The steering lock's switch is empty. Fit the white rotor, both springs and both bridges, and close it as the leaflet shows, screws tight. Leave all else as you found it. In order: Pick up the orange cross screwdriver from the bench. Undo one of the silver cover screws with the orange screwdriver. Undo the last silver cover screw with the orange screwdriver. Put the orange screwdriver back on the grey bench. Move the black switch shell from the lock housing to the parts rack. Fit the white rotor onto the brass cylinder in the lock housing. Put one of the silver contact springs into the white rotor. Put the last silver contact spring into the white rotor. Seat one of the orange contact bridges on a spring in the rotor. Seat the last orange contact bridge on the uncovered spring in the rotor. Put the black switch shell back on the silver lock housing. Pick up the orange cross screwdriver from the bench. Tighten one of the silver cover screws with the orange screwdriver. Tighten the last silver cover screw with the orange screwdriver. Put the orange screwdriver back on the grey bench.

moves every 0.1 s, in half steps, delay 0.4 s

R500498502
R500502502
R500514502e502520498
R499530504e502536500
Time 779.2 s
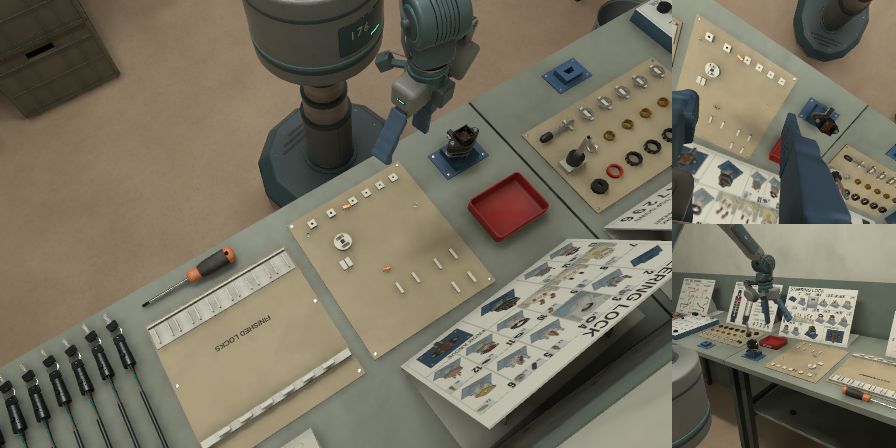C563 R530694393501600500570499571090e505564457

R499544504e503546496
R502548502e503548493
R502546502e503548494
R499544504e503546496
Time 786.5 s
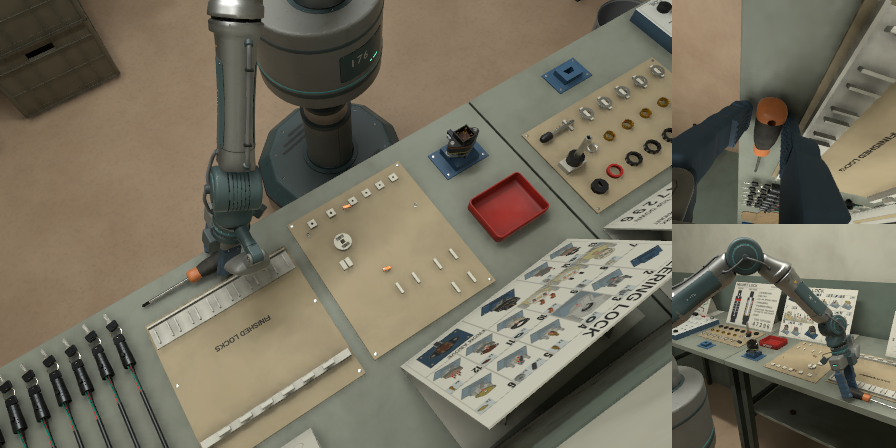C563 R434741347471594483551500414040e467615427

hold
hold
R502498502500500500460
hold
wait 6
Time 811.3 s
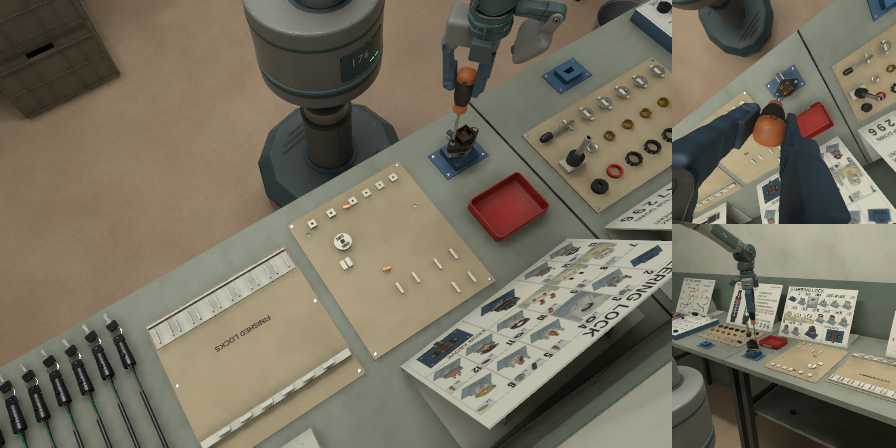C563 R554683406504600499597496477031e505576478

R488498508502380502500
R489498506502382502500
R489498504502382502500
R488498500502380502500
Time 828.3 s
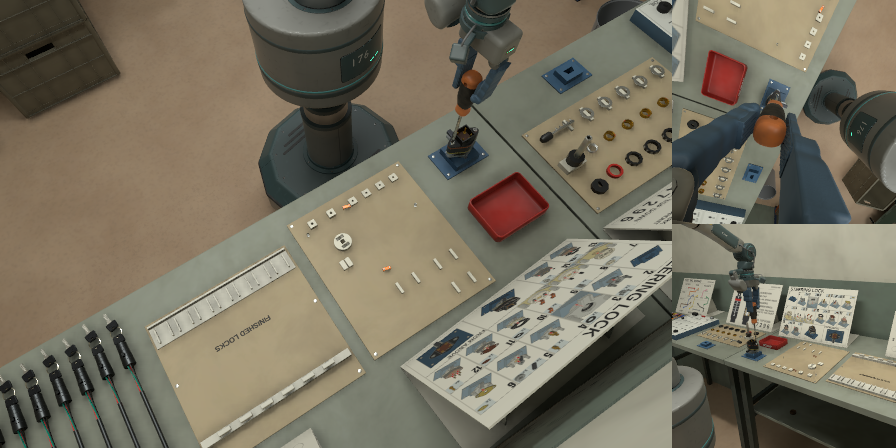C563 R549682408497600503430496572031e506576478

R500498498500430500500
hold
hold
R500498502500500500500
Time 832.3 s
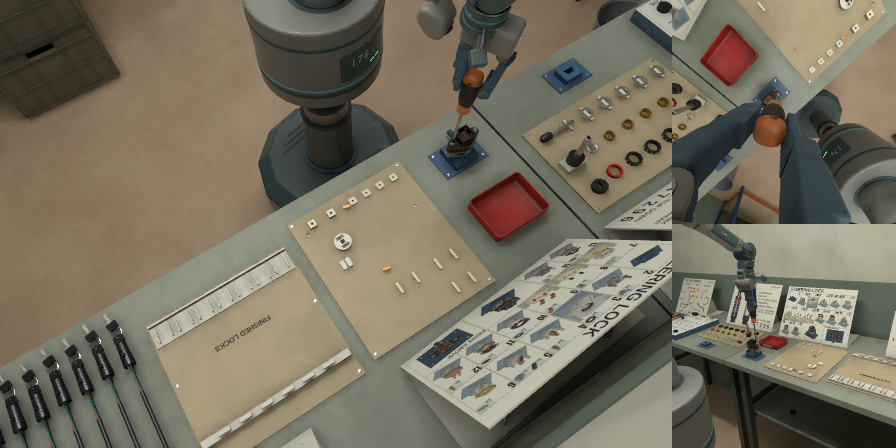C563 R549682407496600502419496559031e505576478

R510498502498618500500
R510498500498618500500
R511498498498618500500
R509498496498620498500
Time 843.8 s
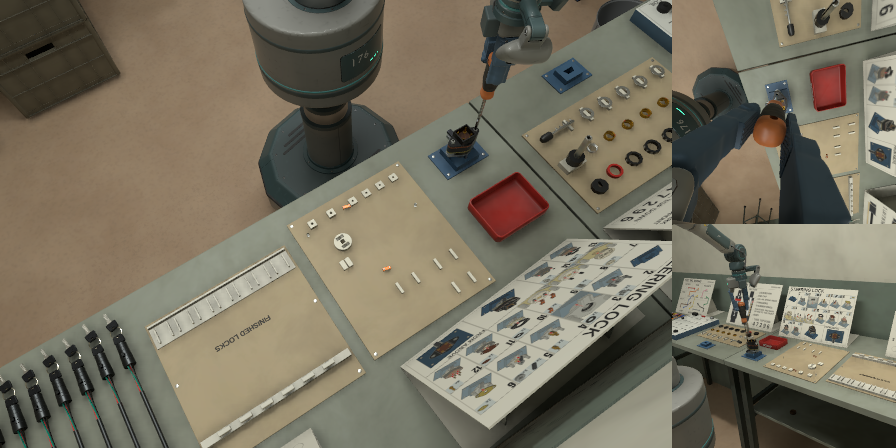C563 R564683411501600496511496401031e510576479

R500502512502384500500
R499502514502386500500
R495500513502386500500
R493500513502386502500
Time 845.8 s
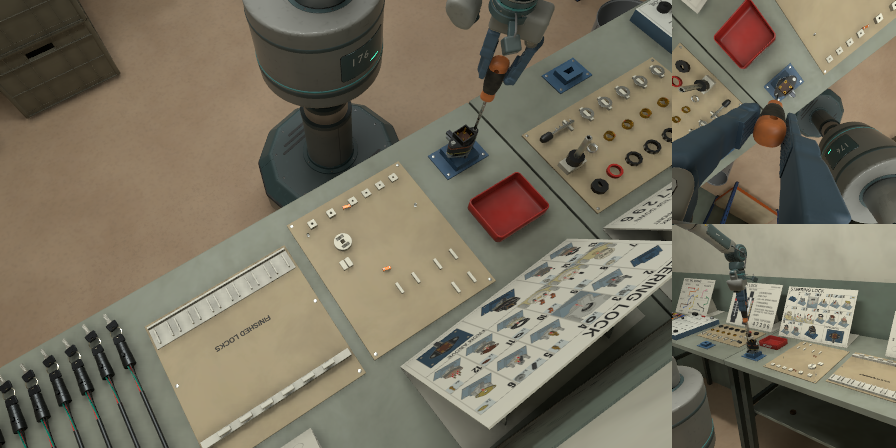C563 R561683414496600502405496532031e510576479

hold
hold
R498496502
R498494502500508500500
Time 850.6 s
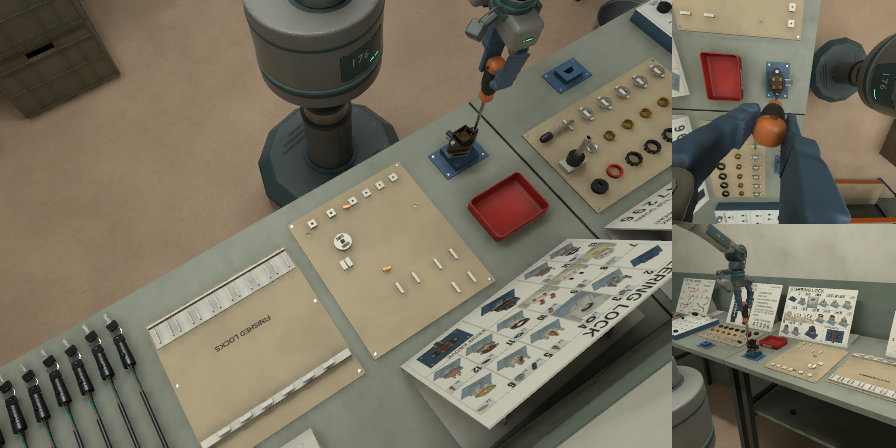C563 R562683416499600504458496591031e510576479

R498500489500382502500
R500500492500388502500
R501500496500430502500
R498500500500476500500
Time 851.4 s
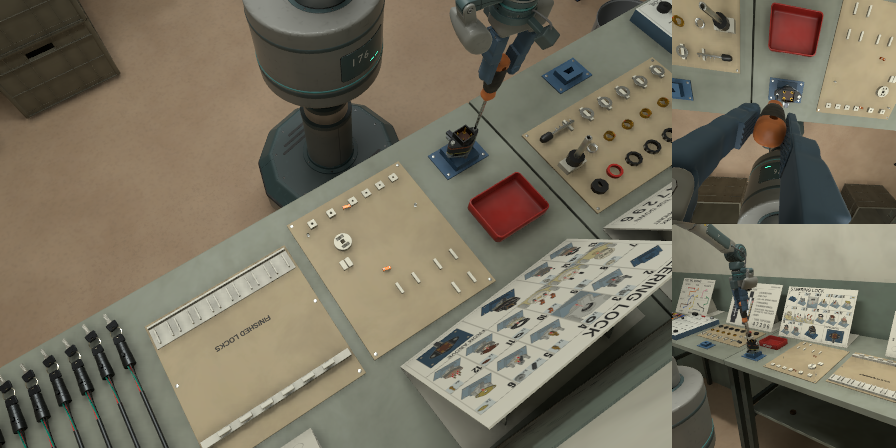C563 R561683412496600498408496461031e510576480

R499494504500510502500
R497494507500550500500
R496494511498594500500
R497496514498616500500
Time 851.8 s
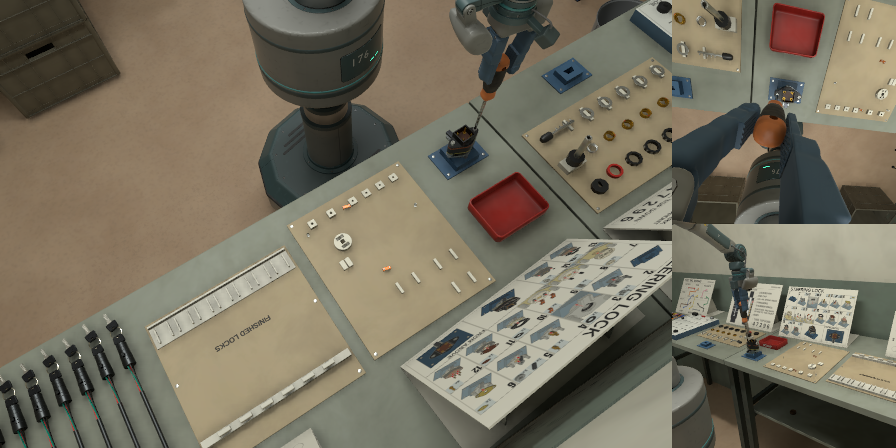C563 R561683412496600498408496460031e510576480

R501498515500618500500
R504498513500618500500
R504498509500618500500
R506498509500618500500
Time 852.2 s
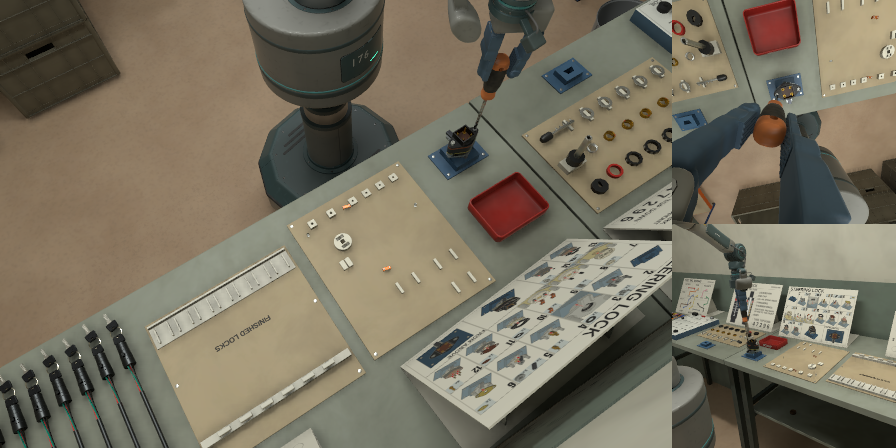C563 R561682414495600500400496507031e509576480

R509498508498618500500
R509498506498620500500
R509498504498620500500
R508498500500618500500
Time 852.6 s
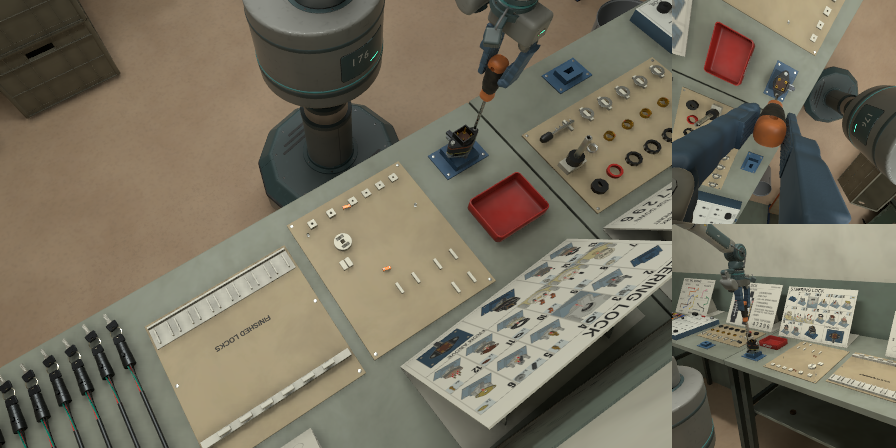C563 R562682416497600504443495582031e510576480

R509498498500618500500
R507498497498620500500
R505498495498620500500
R503498493500618500500
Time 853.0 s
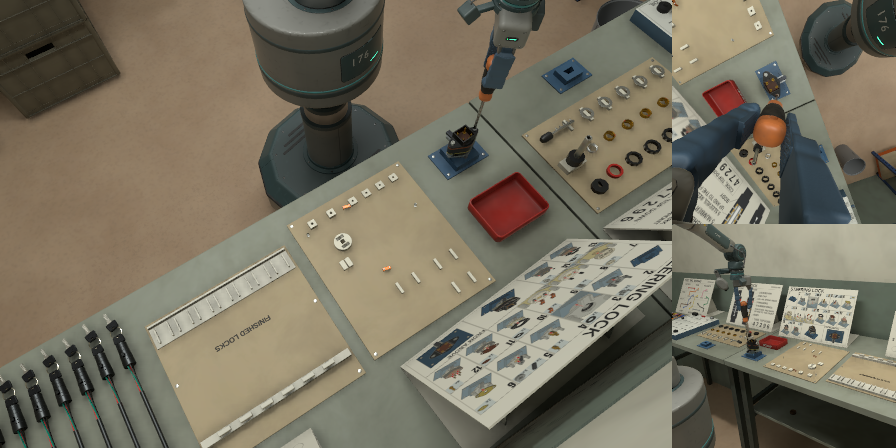C563 R564682417501600504528496596031e510576480

R502498490500618500500
R500498492500620500500
R497498493498620500500
R493498493498618500500
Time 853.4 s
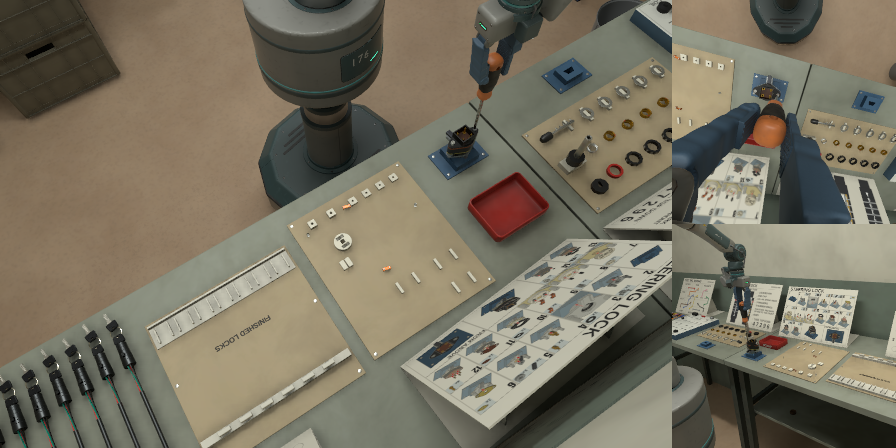C563 R566682415504600502592496538031e509576480

R493496493500618500500
R491496494500620500500
R491498496500612502500
R492502498498568502500
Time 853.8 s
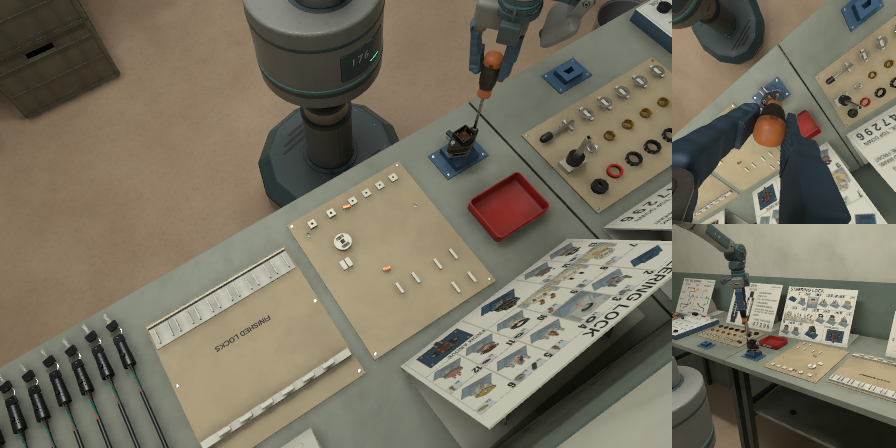C563 R566682413504600498587495451031e509576480

R498504502498516500500
R501502506502454500500
R507500507502406502500
R508500510502384502500
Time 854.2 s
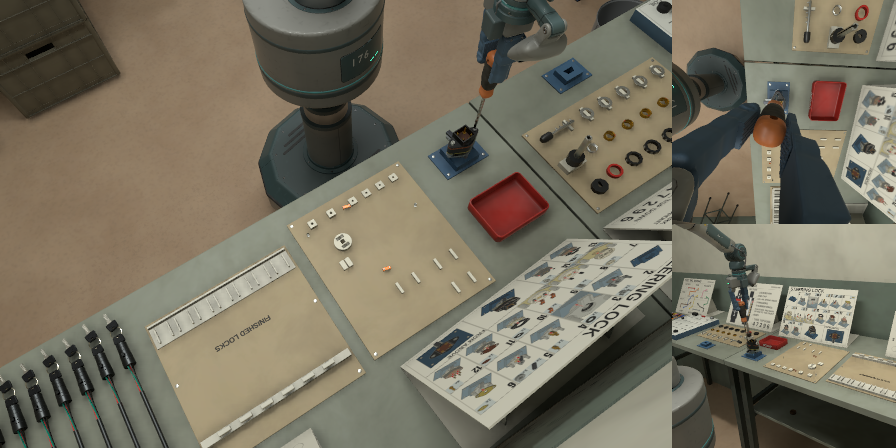C563 R564682411501600496523496403031e510576480

R506500511502380502500
R502500513504380501500
R499500514504380501500
R497500514502380502500
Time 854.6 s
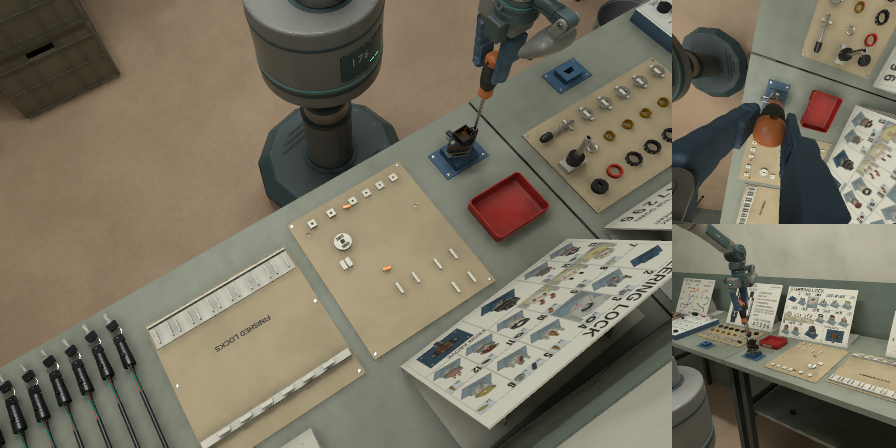C563 R566683412503600496562495421031e510576480

R495500513502380502500
R493500513502380502500
R490500510502380502500
R488500508502380502500
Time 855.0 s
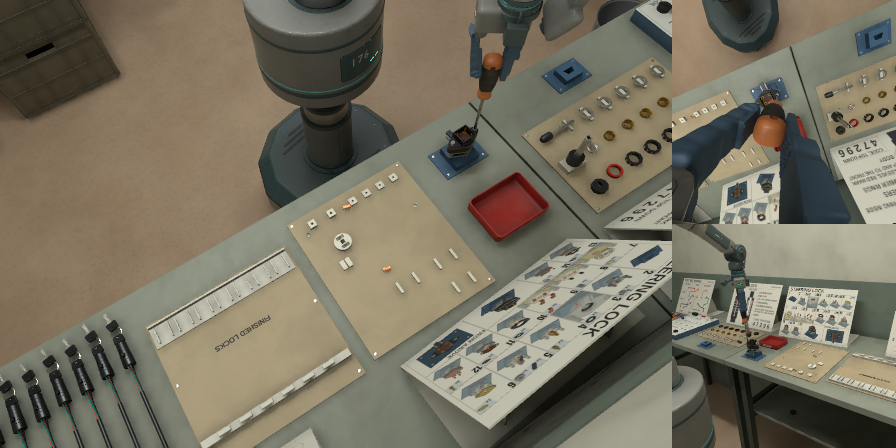C563 R566683414505600500600495499031e509576480

R487500506502380502500
R487500504502380502500
R487500502502380502500
R488500500502380502500
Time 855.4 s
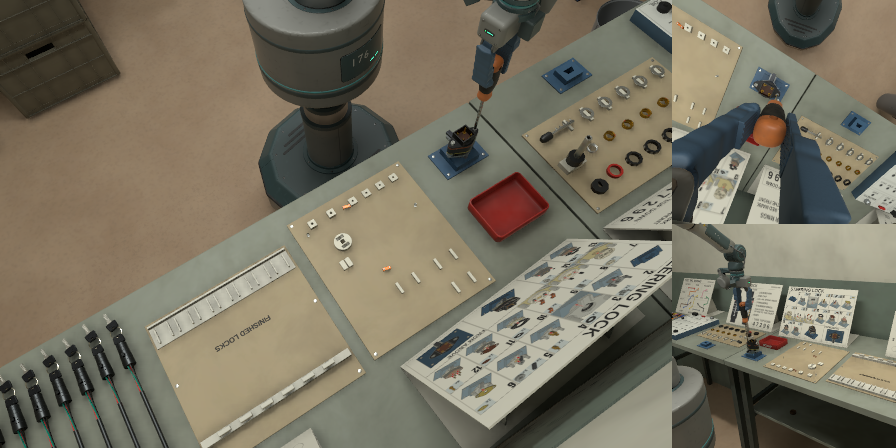C563 R565683416503600503563495577031e509576480

R488500498500380502500
R489500496500380502500
R491500492502380502500
R494500491502380502500
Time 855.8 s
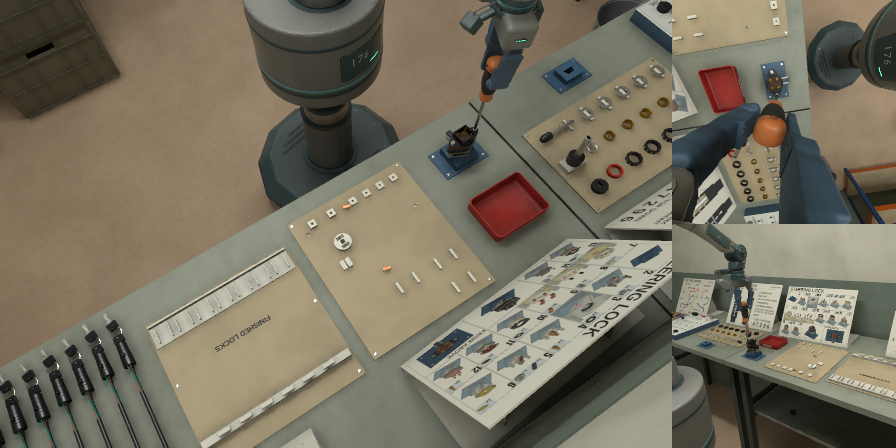C563 R563683416499600505479495598031e510576480

R496500491502382502500
R498500491500380500500
R500500492500388500500
R501500496500430500500
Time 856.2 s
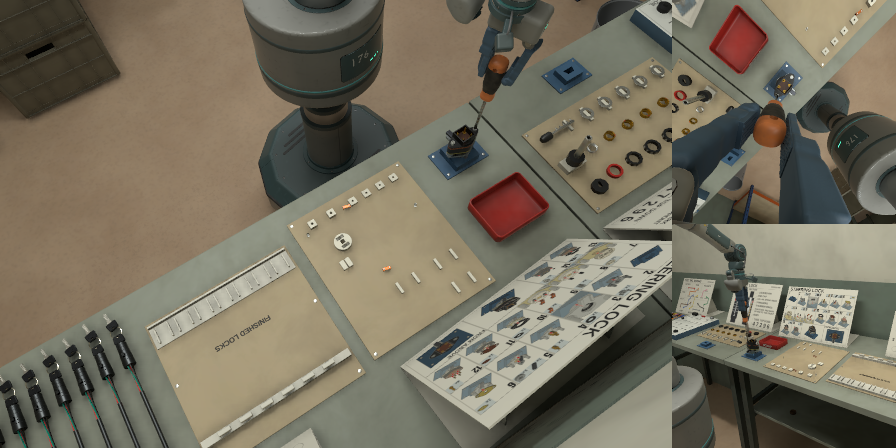C563 R561683415496600502411495545031e510576480

R500500500500474500500
hold
hold
R498496502
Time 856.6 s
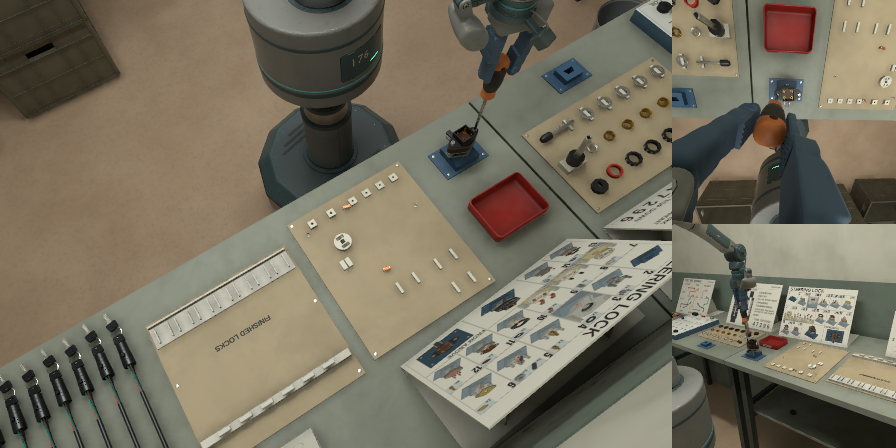C563 R561683413496600498406496465031e510576480

R497494504500508500500
R497494507500550500500
R498494512500596502500
R500496512500616500500
R502498513500618500500
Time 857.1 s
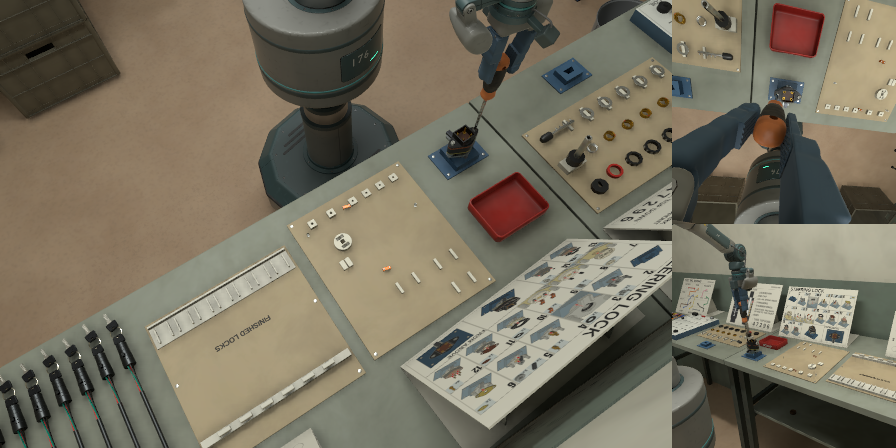C563 R561683412496600498408496460031e509576480

R502498513500618500500
R504496511498618500500
R506496509498618500500
R509498508500618500500
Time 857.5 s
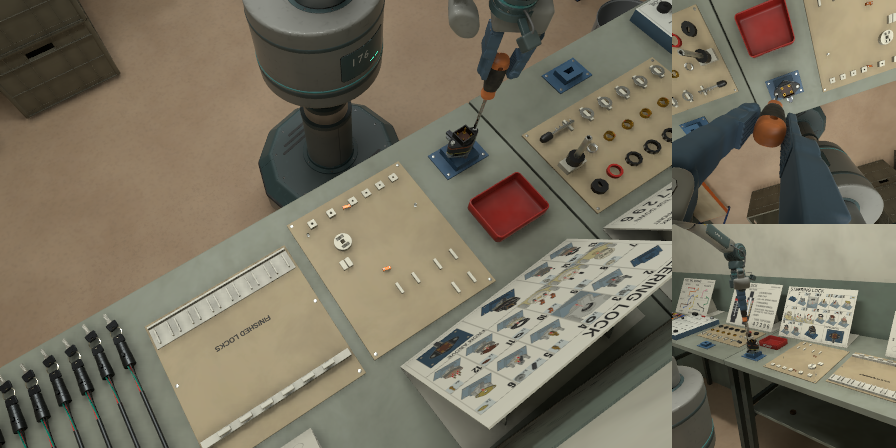C563 R561682414495600500402495518031e510576480

R511498506500620498500
R509498504498620498500
R510498502498618500500
R509498498498618500500
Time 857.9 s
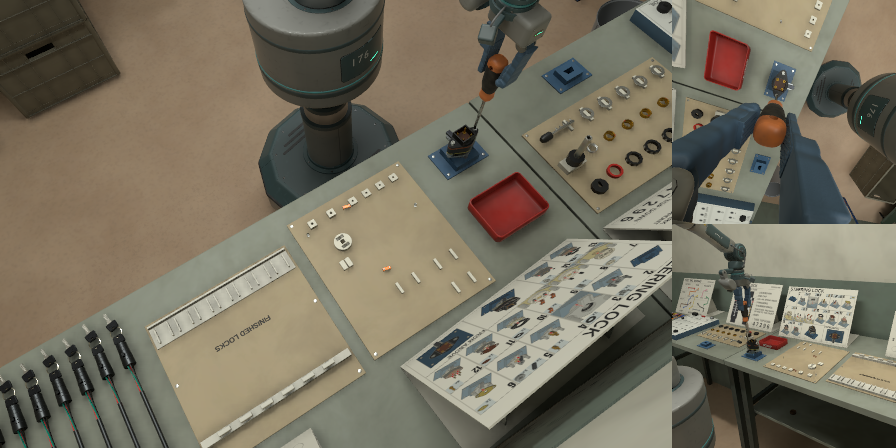C563 R562682416497600504452496588031e510576480

R509498496500620500500
R505498493500620500500
R503498493498618500500
R502498492498618500500
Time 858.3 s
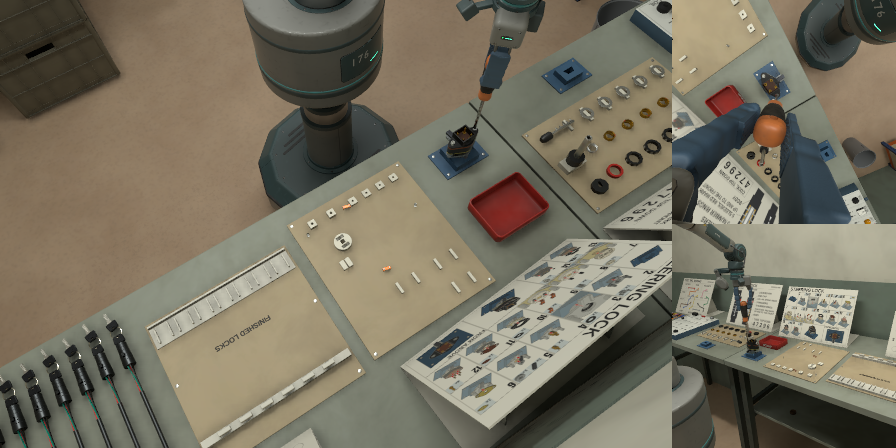C563 R564682417501600504539496592031e509576480

R500498492498620500500
R498498491500620500500
R494498491500618500500
R491496492500618500500
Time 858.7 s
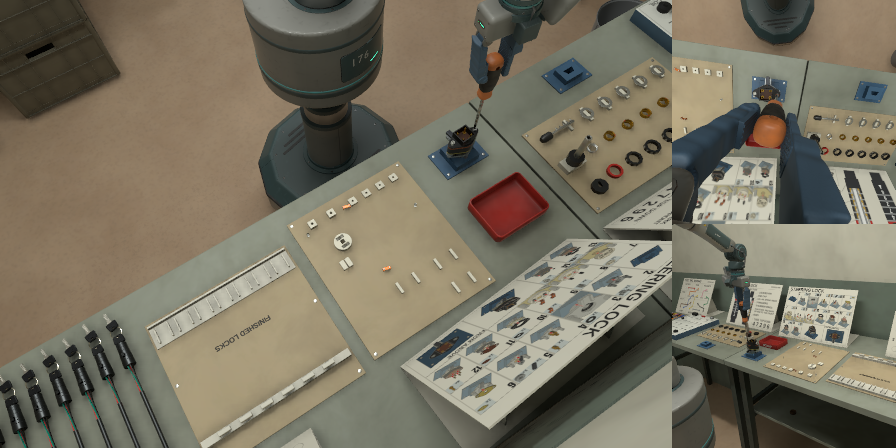C563 R566682415504600502596496527031e509576480

R489496494498620500500
R491498496498612502500
R494500499498568502500
R498504502500516500500
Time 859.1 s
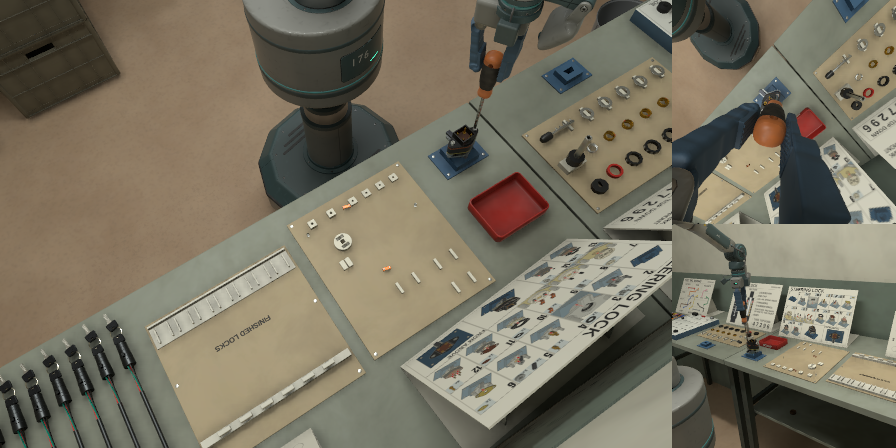C563 R566682412504600498582496442031e509576480

R503502507500454500500
R507500507502406502500
R508500510502384502500
R506500511504382503500
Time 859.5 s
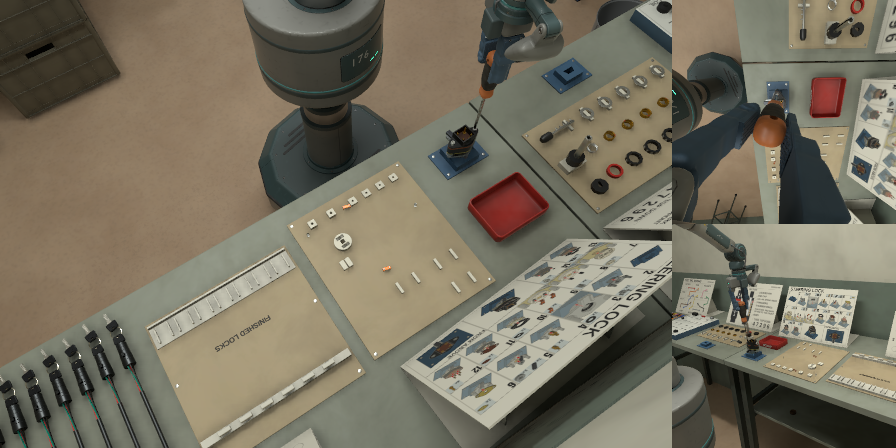C563 R564682411501600496521496402031e510576480

R502500513502382500500
R499500514502380500500
R497500514502380502500
R495500513502382502500
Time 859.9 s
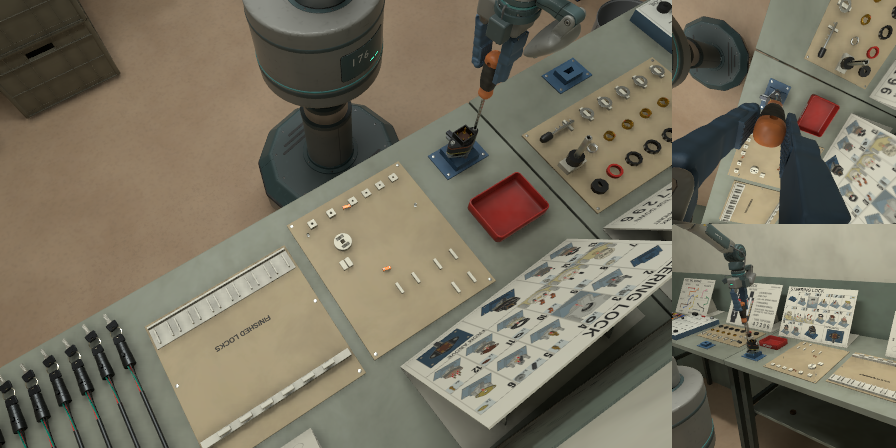C563 R566683412503600497570495429031e510576480

R492500511502382502500
R490500510502380502500
R488500508502380502500
R488500508502382502500
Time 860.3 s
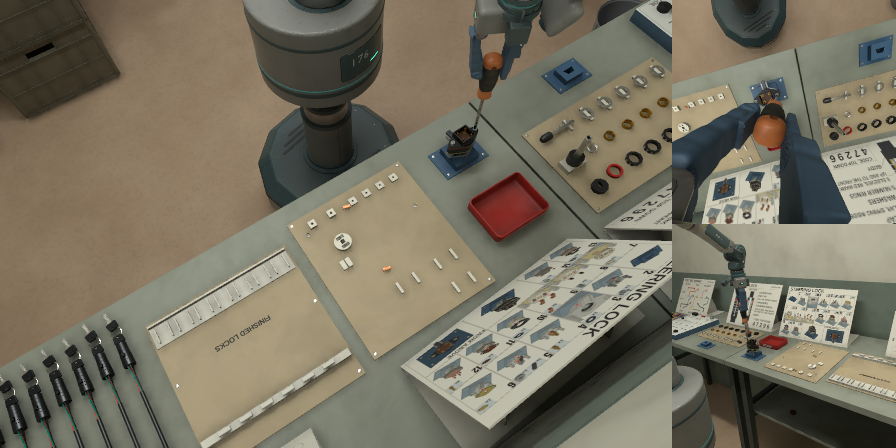C563 R566683414505600500599495511031e509576480

R487500504502382502500
R487500502502382502500
R486500499502382502500
R488500498500380502500
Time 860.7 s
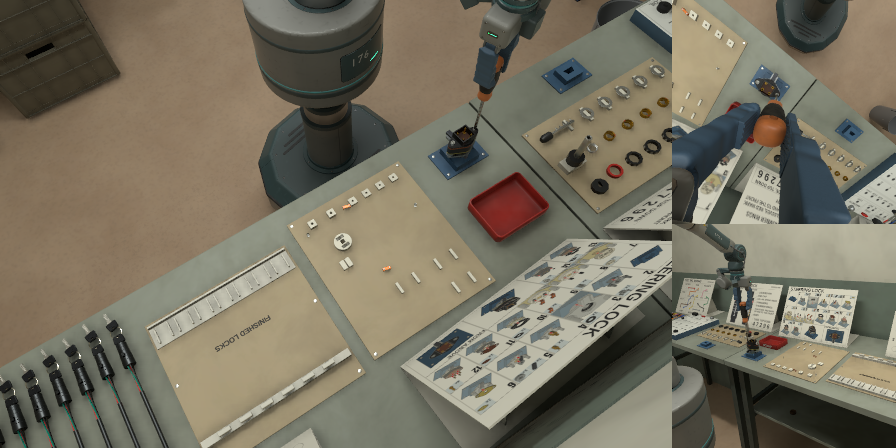C563 R565683416503600504554495584031e509576480

R489500494500380502500
R491500492502382502500
R494500491502382502500
R496500491500382502500
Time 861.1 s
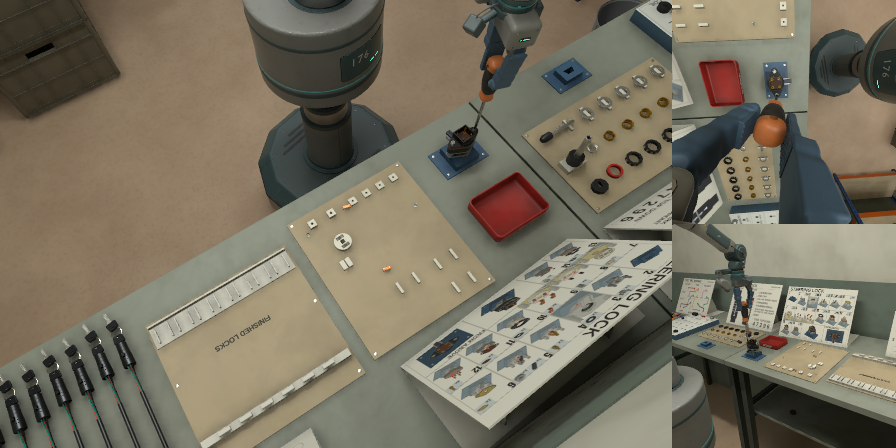C563 R562683416499600504468495595031e510576480

R498500491500380500500
R500500492500388500500
R501500496500430500500
hold
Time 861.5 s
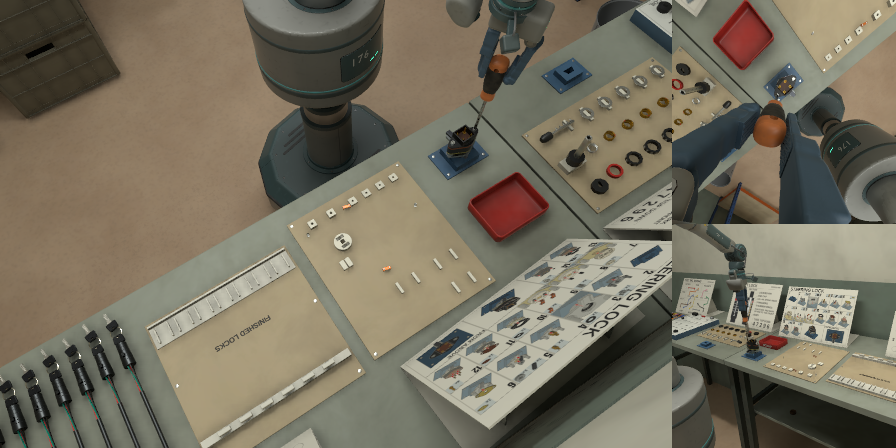C563 R561683414496600502406495535031e510576479

hold
R498500502500500500500
hold
hold
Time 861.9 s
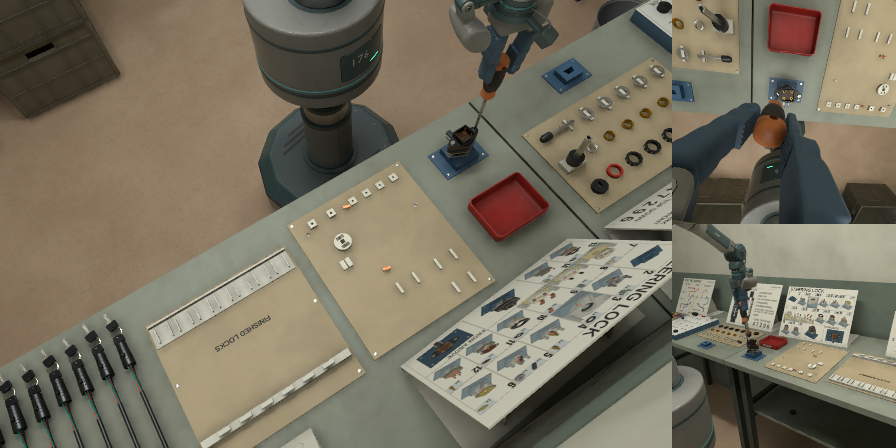C563 R561682413496600498408496462031e510576480

R500496502
R500494502500510502500
R497494506500552500500
R496494511500596500500
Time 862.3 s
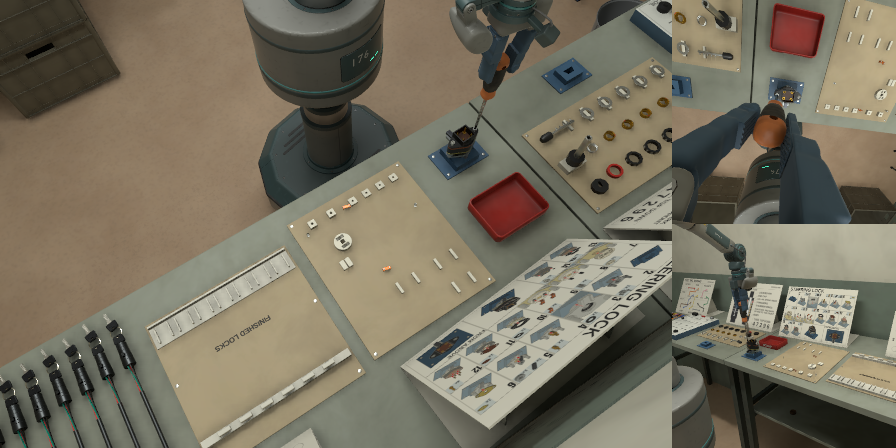C563 R561682413496600498409496460031e509576480

R497496514498616500500
R502496513498618500500
R504498513500618500500
R504498511500618498500
